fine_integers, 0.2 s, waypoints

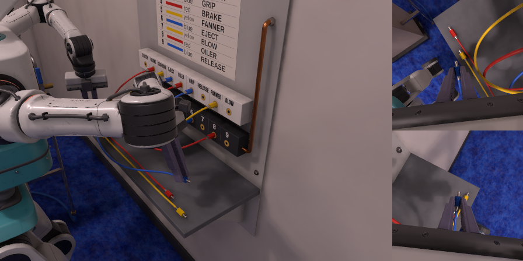R 399 -328 112, 12 -34 -93, -95 -33 0, 14. L 337 127 117, 4 9 -100, 92 -39 0, 14. Camera 7 -901 687, 52 67 -53, 80 -61 1
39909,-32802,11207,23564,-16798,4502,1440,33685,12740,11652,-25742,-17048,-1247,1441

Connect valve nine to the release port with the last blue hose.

39599,-33234,12235,26242,-13048,4994,0,33771,8082,18243,-28630,-11856,-1364,0
